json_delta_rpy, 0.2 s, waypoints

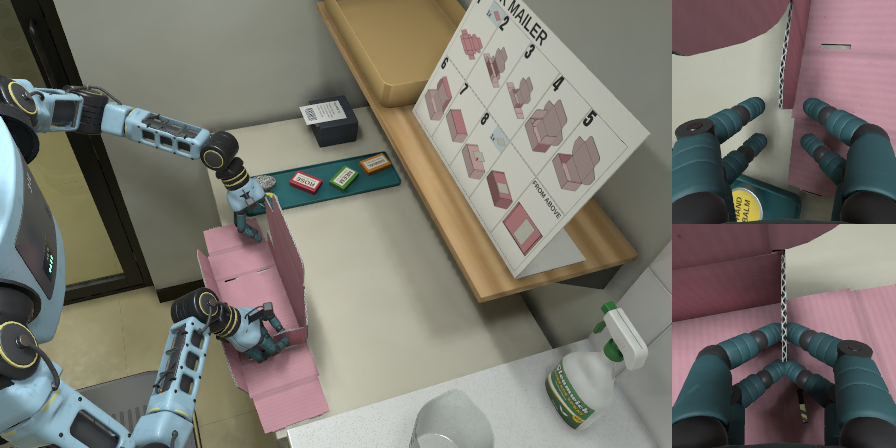R 454 -95 827, 65 -9 -76, -13 -99 0, 0, tips 19 -6 127, 19 6 128, -19 5 128, -19 -4 127. L 497 191 843, 32 -39 -86, -95 -18 -27, 31, tips 18 23 131, 19 -24 131, -19 -24 131, -19 24 131. Base. Camera 340 -638 1906, 24 58 -78, 95 -31 6

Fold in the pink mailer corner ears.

{"right": {"position": {"x": 0.9, "y": -0.7, "z": -12.0}, "rotation": {"roll": -0.3, "pitch": 0.9, "yaw": 0.2}, "thumb": {"thumb_x": -0.8, "thumb_y": 14.6, "thumb_z": -7.7}, "index": {"index_x": 0.0, "index_y": -25.2, "index_z": -16.6}, "middle": {"middle_x": 0.0, "middle_y": -24.0, "middle_z": -16.2}, "ring": {"ring_x": 0.0, "ring_y": 23.3, "ring_z": -15.0}}, "left": {"position": {"x": -23.5, "y": -21.7, "z": -2.1}, "rotation": {"roll": 0.4, "pitch": -3.5, "yaw": 1.5}, "grip": 0.20, "thumb": {"thumb_x": 0.0, "thumb_y": -2.0, "thumb_z": 0.0}, "index": {"index_x": 0.0, "index_y": 3.0, "index_z": 0.0}, "middle": {"middle_x": 0.0, "middle_y": 3.0, "middle_z": 0.0}, "ring": {"ring_x": 0.0, "ring_y": -3.0, "ring_z": 0.0}}}
